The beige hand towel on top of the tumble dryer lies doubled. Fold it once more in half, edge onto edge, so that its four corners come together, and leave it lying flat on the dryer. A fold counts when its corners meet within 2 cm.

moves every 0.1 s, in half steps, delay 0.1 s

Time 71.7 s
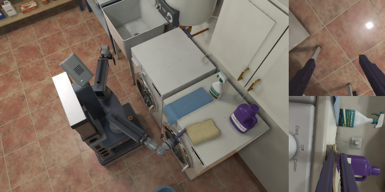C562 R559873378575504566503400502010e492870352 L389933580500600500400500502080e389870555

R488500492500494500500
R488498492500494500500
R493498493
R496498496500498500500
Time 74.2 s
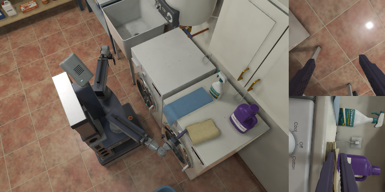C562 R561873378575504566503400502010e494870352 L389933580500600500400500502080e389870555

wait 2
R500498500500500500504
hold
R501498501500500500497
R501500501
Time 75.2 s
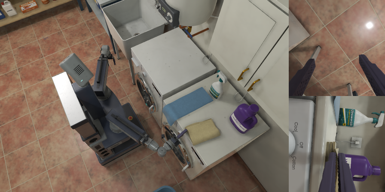C562 R561873378575504566503400503000e494870352 L389933580500600500400500502080e389870555

hold
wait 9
R500498503
R500496506501500499500
R500494508
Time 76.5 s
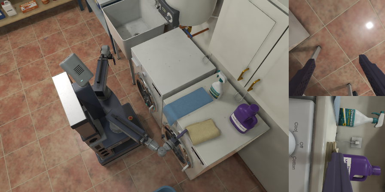C562 R561873378575504566503400503000e494870352 L389933580500600500400500502080e389870555

R499494507501500499500
R499496504
R500496503
hold
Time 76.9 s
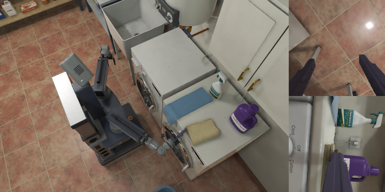C562 R560872380575502566502400502000e493870353 L389933580500600500400500502080e389870555

hold
R501498501500500500500
hold
R500498500
R499498499
R496500499500498500500
R494500497500498500509
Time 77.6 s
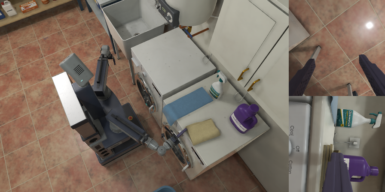C562 R560872380575502566502400501000e493870353 L389933580500600500400500502080e389870555

R494500495500498500500
R493498493500498500512
R491498495
R488500495500496500516
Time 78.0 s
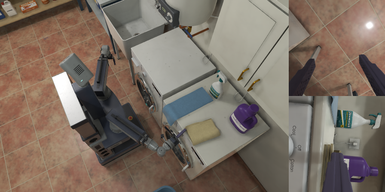C562 R559872379574502567502400501000e493870352 L389933580500600500400500502080e389870555

R488500492
R488500489500496500500
R491498492
R496500496
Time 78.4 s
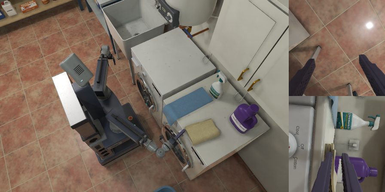C562 R556872377573502569502400501016e491870350 L389933580500600500400500502080e389870555

R499500499
hold
hold
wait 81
R498498496
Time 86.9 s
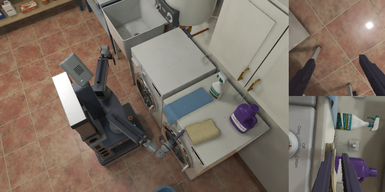C562 R556872376572502569502400502016e491870349 L389933580500600500400500502080e389870555

R497496489
R495494482501502499500
R495492476503504497504
R495490473503504497500
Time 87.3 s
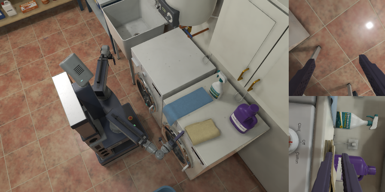C562 R555871373573501568501400501016e490870347 L389933580500600500400500502080e389870555

R495490473503504497516
R495492473503504497500
R493492472503506497516
R494492471503506497500
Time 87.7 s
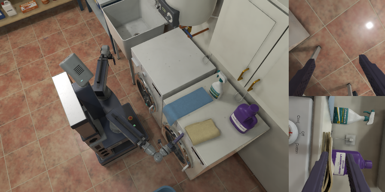C562 R554870368575499566499400499036e489870344 L389933580500600500400500502080e389870555

R494490471503504497515
R496490469503504497500
R494492468503506497515
R493492469503506497500
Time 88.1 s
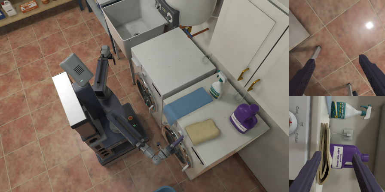C562 R552868361577496563497400497060e487870340 L389933580500600500400500502080e389870555

R493492469503506497515
R494492468503506497500
R496492469
R494492468501506496500
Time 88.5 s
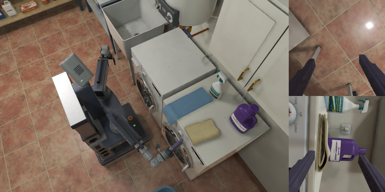C562 R551866354580493560495400496080e484870336 L389933580500600500400500502080e389870555

R496492469
R496492475501504499500
R498494482501504499500
R500496492
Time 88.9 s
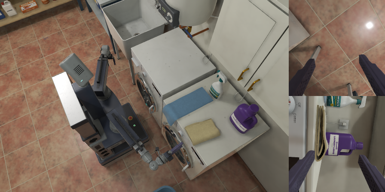C562 R550865349581492558493400495080e484870333 L389933580500600500400500502080e389870555

R500498497
hold
hold
hold
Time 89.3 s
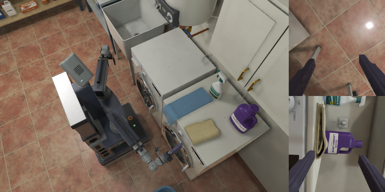C562 R550865348582491557493400495080e483870332 L389933580500600500400500502080e389870555

hold
hold
hold
hold
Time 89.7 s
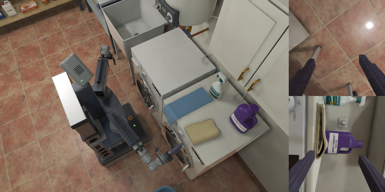C562 R550865348582491557493400495080e483870332 L389933580500600500400500502080e389870555

hold
hold
hold
hold
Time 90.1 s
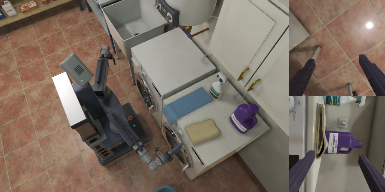C562 R550865348582491557493400495080e483870332 L389933580500600500400500502080e389870555

done
